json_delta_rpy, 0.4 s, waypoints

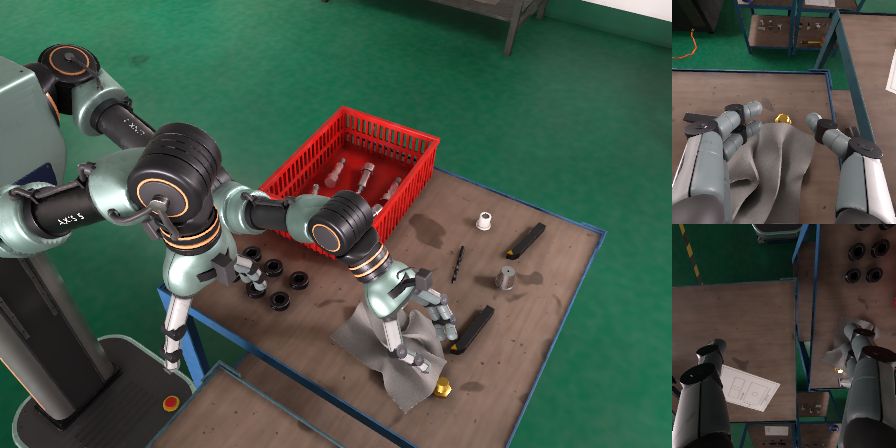R 624 13 1219, -1 0 -100, 0 100 0, 126, tips 0 -75 146, 12 74 147, -12 74 147. L 844 212 1074, 72 -3 -69, -4 -100 0, 48, tips 0 33 146, 12 -32 147, -12 -32 147. Camera 964 -227 1788, -38 57 -72, 83 55 0

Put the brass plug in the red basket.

{"right": {"position": {"x": -0.5, "y": -0.1, "z": -7.6}, "rotation": {"roll": 0.1, "pitch": -0.3, "yaw": 0.0}}, "left": {"position": {"x": -0.3, "y": 0.4, "z": -8.5}, "rotation": {"roll": 0.1, "pitch": -0.4, "yaw": 0.0}, "grip": 0.39, "thumb": {"thumb_x": 0.0, "thumb_y": -0.1, "thumb_z": 0.0}, "index": {"index_x": 0.0, "index_y": 0.4, "index_z": 0.2}, "middle": {"middle_x": 0.0, "middle_y": 0.4, "middle_z": 0.2}}}
